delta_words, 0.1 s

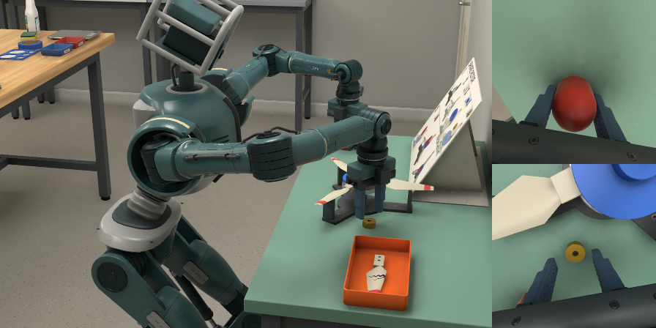R 271 749 1581, 0 100 0, 80 0 60, 49. L 282 771 2096, 1 100 0, 73 -1 -68, 49. Base. Camera 791, -1 37 93, 100 1 0

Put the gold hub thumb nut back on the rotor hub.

R down 1 tipaway 0 L right 0 close 10 B500500500
